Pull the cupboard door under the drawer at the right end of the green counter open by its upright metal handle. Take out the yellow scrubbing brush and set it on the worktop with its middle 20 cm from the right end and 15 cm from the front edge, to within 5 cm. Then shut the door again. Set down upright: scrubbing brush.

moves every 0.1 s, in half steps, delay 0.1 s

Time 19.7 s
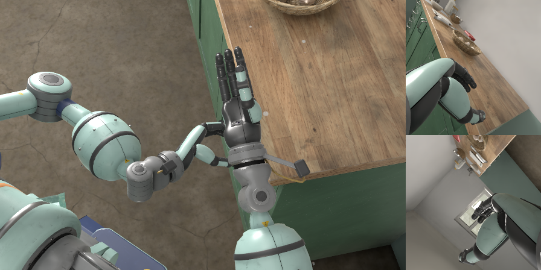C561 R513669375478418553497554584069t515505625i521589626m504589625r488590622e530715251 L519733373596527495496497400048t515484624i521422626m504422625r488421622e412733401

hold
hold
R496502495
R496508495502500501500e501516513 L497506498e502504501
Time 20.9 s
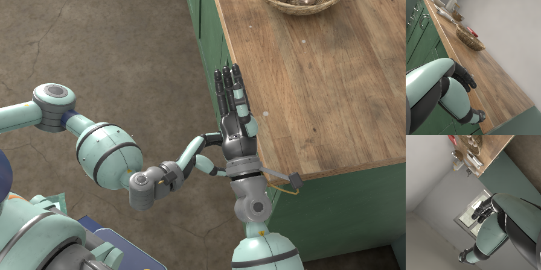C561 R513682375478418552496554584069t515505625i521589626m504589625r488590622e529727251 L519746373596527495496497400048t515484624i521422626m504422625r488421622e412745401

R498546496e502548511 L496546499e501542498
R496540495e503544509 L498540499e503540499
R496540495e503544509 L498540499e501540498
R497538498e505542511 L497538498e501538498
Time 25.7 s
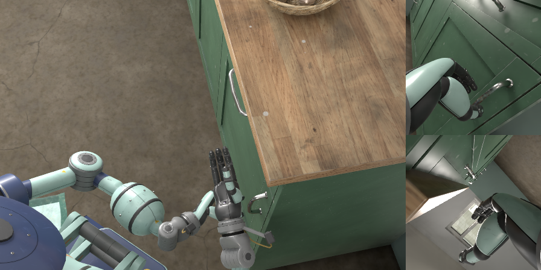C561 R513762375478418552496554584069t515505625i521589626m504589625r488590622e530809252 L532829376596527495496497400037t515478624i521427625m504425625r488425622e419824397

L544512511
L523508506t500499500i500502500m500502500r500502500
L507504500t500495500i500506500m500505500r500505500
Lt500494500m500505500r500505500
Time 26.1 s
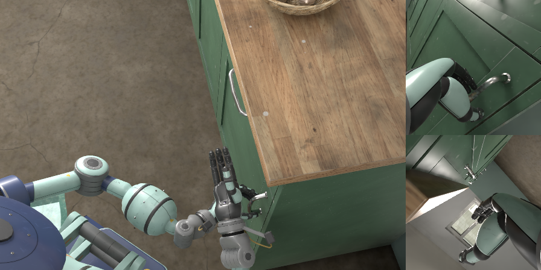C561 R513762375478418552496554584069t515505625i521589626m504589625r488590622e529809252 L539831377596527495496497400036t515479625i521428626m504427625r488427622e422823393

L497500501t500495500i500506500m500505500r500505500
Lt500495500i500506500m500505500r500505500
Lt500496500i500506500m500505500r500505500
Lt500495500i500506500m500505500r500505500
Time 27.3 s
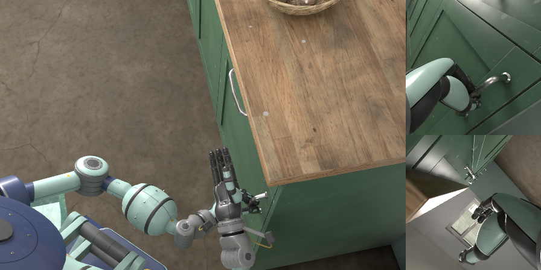C561 R513762375478418552496554584069t515505625i521589626m504589625r488590622e529809252 L539831377596527495496497400000t515462625i521449626m504446626r488445622e422823393

L493500500500502500500t501487495i499508497m500502498r500508500
L484498499500504500500t503471486i498517492m500506496r501505498
L465498498500508500500t506459475i497524486m501511493r501509496
L443498497500512500500m501509495r502510495
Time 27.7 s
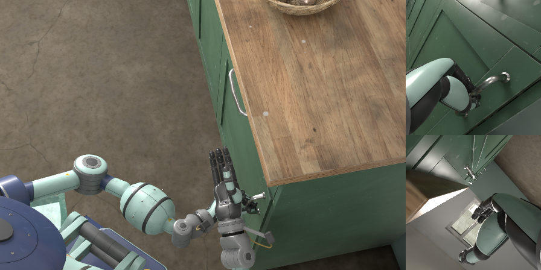C561 R513762375478417552496554584069t515505625i521589626m504589625r488590622e529809252 L535831377596528492492497400000t514459623i521453625m505451622r487448623e419824396

L421498499500518500500t507462477i497523487r502509495
L401500502498522499500r502510495e410536557
R492504502497498505500 L389500506498526499500r501509495e387552548
R486508510492494512500 L381500508500528500500r501508496
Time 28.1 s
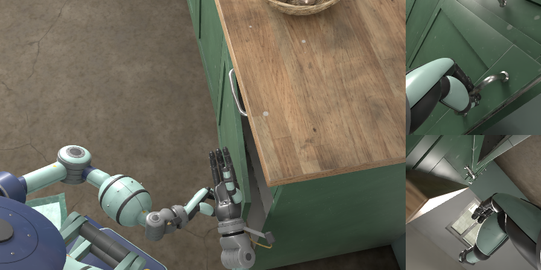C561 R513762375479418553495555583069t515505625i521589626m504589625r488590622e530809252 L516831375593527476476497403000t514458623i521452625m505452622r487448622e400832407

R479520524480488525500 L376498514500530500500t508463478i497524486
R473536535469482542500 L374498520499530502500r502509496e360478569
R474544541460484550500 L379498528499528502500e359460563
R481548542455490554500 L384500534500528500500e356450551
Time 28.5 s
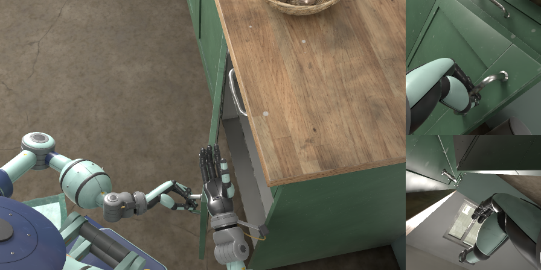C561 R508769382495427568469566569069t515505625i521589626m504589625r488590622e533803256 L489830378586528457456497410000t514458623i521452625m505452622r487448622e371830421

R489552544450498555500 L385498540500528500500e350440538
R492560543443504555500 L383498546500528500500e348428524
R488564538440512551500 L385498554500526500500t509463478e351418509
R485564533441518547500 L384498559499526502500e358410495
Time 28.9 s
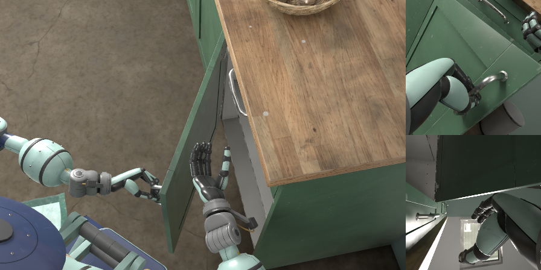C561 R507779391519457588444569546069t515505625i521589626m504589625r488590622e536801264 L468830385577528443441497419000t514458623i521453625m505452622r487449622e345820425

R487560523442526542500 L384498566499526502500e370408481
R491560513444536539500 L385498572500526500500i497524486e392406474
R499560509453548536500 L391498578500526500500
R505560506463558533500 L397496582499526502500
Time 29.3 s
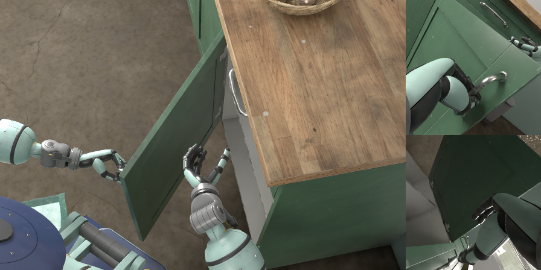C561 R506794396551510586430563534069t515505625i521589626m504589625r488590622e538805288 L440830400563528427425497434000t514458623i521453625m505452622r487449622e310798418

R507558507478566531500 L405498585499524502500
R506554512497570529500 L408500587500524500500
R504554512514568529500 L412500592500524500500
R499556512528566529500 L414500596501524503500
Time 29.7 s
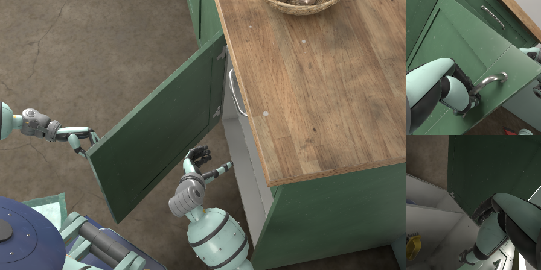C561 R509806399580530551441549564069t515505625i521589626m504589625r488590622e533814305 L419830417550527417415498448000t514458623i521453625m505452622r487450622e302789414

R492556512541560528500 L421500601501524503500t510463478
R485552511551552528500 L431500600499524502500i497525486
R479546505552542526500 L441500593500522500500
R477538501549532521500 L453502582502518501500i497525485
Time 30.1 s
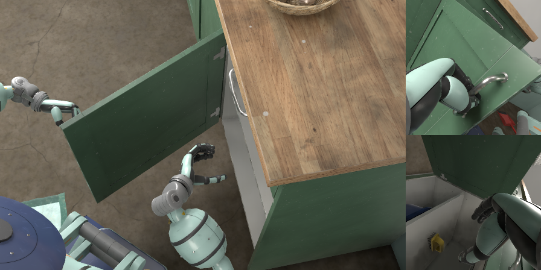C561 R508816401589536528466510594069t515505625i521589626m504589625r488590622e522832309 L403830438535527410407497463000t514458623i521452625m505452622r487450622e307789418

R481524499533520513500 L469502556502512501500i497526485
R488512499515508506500 L485502529502508501500
R496506499506502502500 L495504511
L499502504499502502500
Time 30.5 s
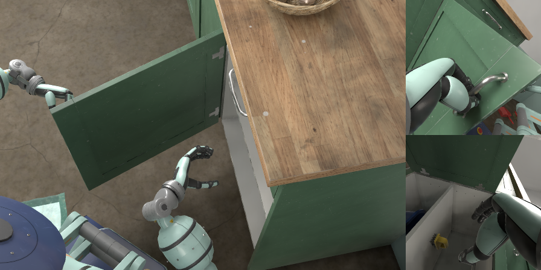C561 R505820401589538526475492597069t515505625i521589626m504589625r488590622e516839308 L399830446530528409405497468000t514458623i521452625m505452622r487450622e312790421

hold
Lt510463478
hold
Li497526484r501506497
hold
R499500502
hold
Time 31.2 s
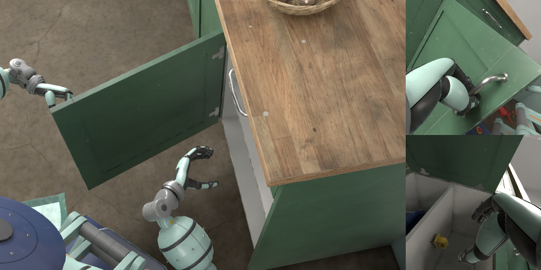C561 R506820401589538526475492597069t515505625i521589626m504589625r488590622e516839308 L398830446530527408405497468000t514458623i521453624m505452622r487450622e313790421

Lt511463478r502507497
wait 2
R512502508505504503500t500496500i500504500m500504500r500504500
R530508520510506510500t500492500i500508500m500508500r500507500
R556516539516510519500t500489500i500511500m500511500r500510500
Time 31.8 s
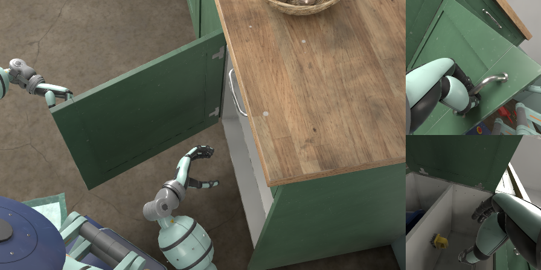C561 R507820402589538525476491597071t515504625i521590626m504590625r488591622e516839308 L398830446530527408405497468000t514458623i521453624m505452622r487450622e312790421

R579522554524516529500t500489499m500511500r500511500
R591526565528518534500t500491498i500508498m500510500r500510500
R598530570529518535500e490504518
R599528571532516534500e489502526
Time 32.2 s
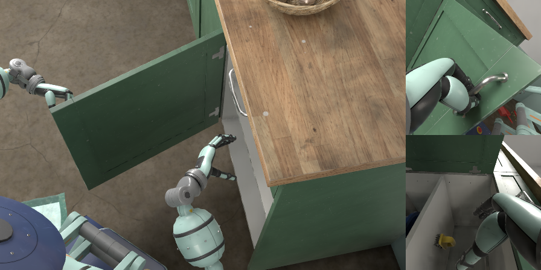C561 R526825414581553523494469595096t515490624i521603625m504605626r487606622e514840309 L398830446530527408405497468000t514458623i521453624m505452622r487450622e312790421

R599528568532516534500e483500535 Li497526484
R600530566532516534500i500501500e479498544 Lt512463478
R601532565531518533500e479492556
R593536562530518530500e476486563
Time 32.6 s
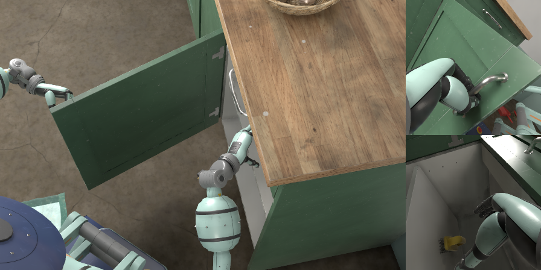C561 R547831427570566527514451586096t515488623i521606624m504607625r487607622e512840315 L398830446530527408405497468000t514458623i521453624m505452622r487450622e312790421

R582536557526518525500
R555526536518514520500
R529512518509508511500
R510500507
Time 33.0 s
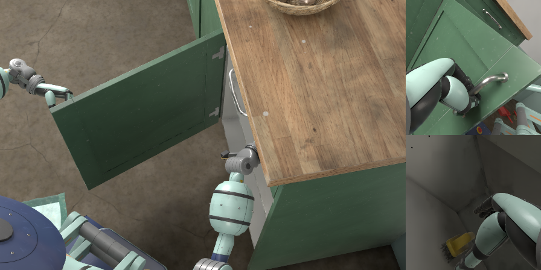C561 R565839438559574531536441572096t515488623i521606624m504607625r487607622e507836328 L398830446530527408405497468000t514458623i521453624m505452622r487450622e312790421

R501498503503500499500
R498500499
hold
hold
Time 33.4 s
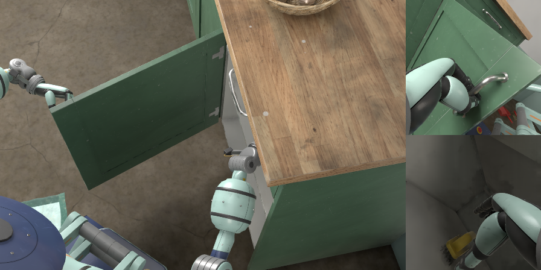C561 R566839439559574532537440571096t515488623i521606624m504607625r487607622e507836328 L398830446530527408405497468000t514458623i521453624m505452622r487450622e312790421

Li497527484
R505502503501502503500
R518504510504506505500 Lt512463478r501506497
R534508518509510511500
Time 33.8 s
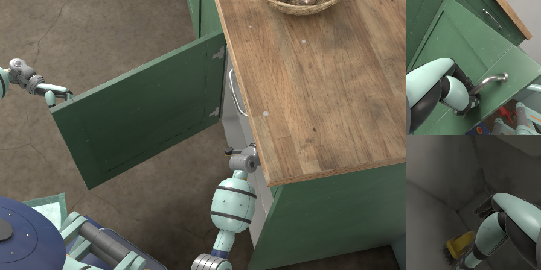C561 R568840440558575531540440570096t515488623i521606624m504607625r487607622e506835330 L398830446530527408405497468000t515458623i521452625m505452622r487450622e312790421

R552516524512516518500 Lt512463478i497528483
R557524520512518521500
R551524511513518523500
R539522500511518522500
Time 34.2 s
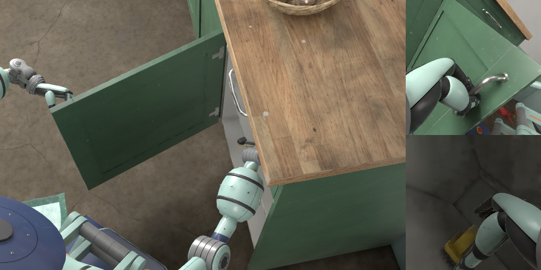C561 R581845444550581532557442558096t515488623i521606624m504607625r487607622e505826341 L398830446530527408405497468000t515458623i521452625m505452622r487450622e312790421

R528520495509516518500
R516520491505512513500
R506520487502506508500
R497518486
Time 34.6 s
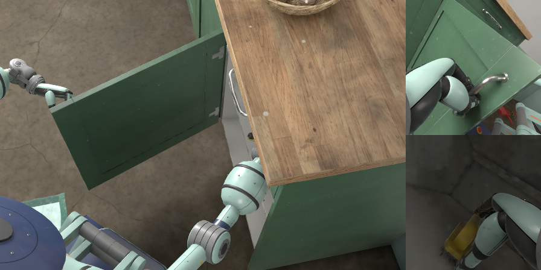C561 R586850444544584531568446550096t515488623i521606624m504607625r487607622e505819346 L398830446530527408405497468000t515458623i521452625m505452622r487450622e312790421

R495512487502502501500 Lt513463478
R487510486
R478508482m500497500
R467506477i500498501
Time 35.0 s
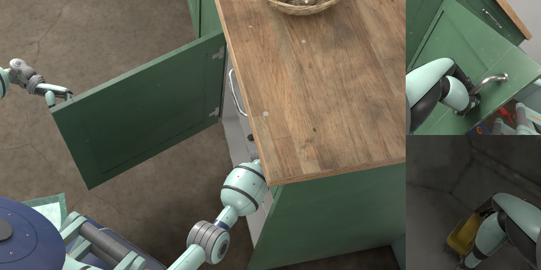C561 R585852443544584532568446549096t515488623i521608623m504610625r487607622e504820346 L398830446530527408405497468000t515458623i521452625m505452622r487450622e313790421

R457508475m500494501
R451508476i500497501
R451508476i500496501m500493502
R450508478496500502500m500492502 Li497529482
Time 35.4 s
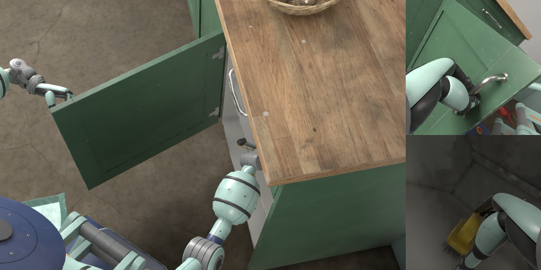C561 R576852439544584532568445548096t515488623i521608623m504610624r487607622e502832339 L398830446530527408405497468000t515458623i521452625m505452622r487450622e313790421

R448506476i499496502e490530479
R445506477m501492502e499524473
R448506476m501492501e505518472
R455506481m501491501e506512477
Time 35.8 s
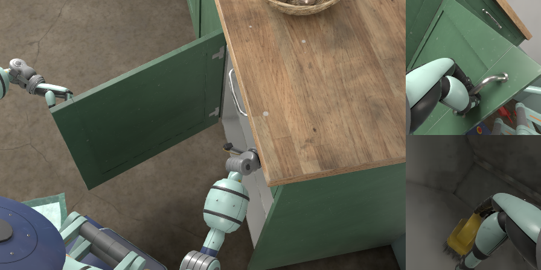C561 R564851434544584532568446549096t515488623i521606624m504608625r487607622e499842330 L398830446530527408405497468000t515458623i521452625m505452622r487450622e313790421

R465506483i500497501m501492501e506506485
R477496491e506498495
R489480498
R497470501i500499500
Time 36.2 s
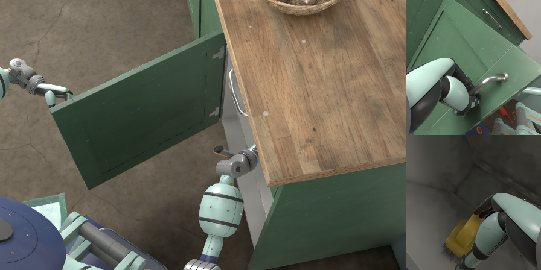C561 R559849432544585531569447549096t515488623i521603625m504601626r487607622e501843327 L399830446530527408405497468000t515458623i521452625m505452622r487450622e312790421

R497472501i500502499m500501500
R498484499i500503499m500505499
Rm500506499
hold
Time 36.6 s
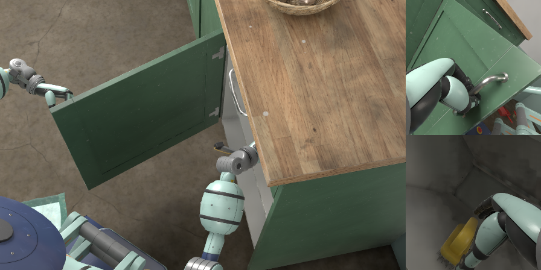C561 R560846433543585531569447549096t515488623i521606624m504604625r487607622e502842328 L398830446530527408405497468000t515458623i521452625m505452622r487450622e312790421

hold
hold
hold
hold
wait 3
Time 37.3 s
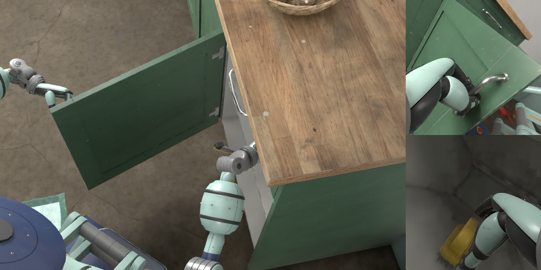C561 R559846433543585531569447549096t515488623i521606624m504606625r487607622e502842328 L398830446530527408405497468000t515458623i521452625m505452622r487450622e312790421

Lt514464478i497529481
hold
R498498499
Li497529482
Lt514463478
R498500499
hold
Li497530481
hold
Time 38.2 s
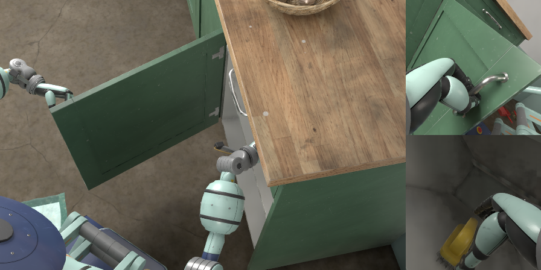C561 R560845433543585531569447549096t515488623i521606624m504606625r487607622e502841328 L398830446530527408405497468000t515458623i521452625m505453622r487450622e312790421

hold
hold
hold
Lr501505498
hold
hold
Lr502506497
hold
hold
hold
Lr501505498
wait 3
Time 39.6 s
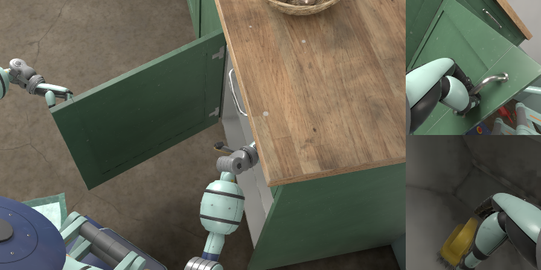C561 R560845433543585531569447549096t515488623i521606624m504606625r487607622e502842328 L398830446530527408405497468000t515458623i521452625m505453622r488450622e312790421

hold
hold
Li497531480
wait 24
Lr500505498
hold
hold
hold
hold
Lt514464479
hold
hold
hold
hold
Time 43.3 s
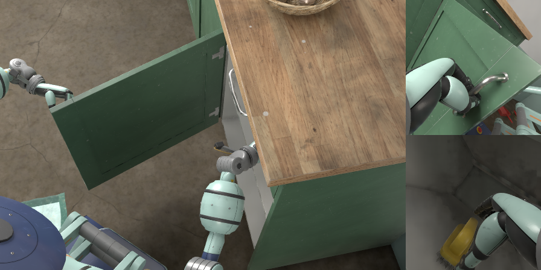C561 R560845433543585531569447549096t515488623i521606624m504606625r487607622e502842328 L398830446530527408405497468000t515458623i521453625m505453622r487451623e312790421

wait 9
Lr501506498
hold
hold
hold
hold
hold
hold
Lt513464479
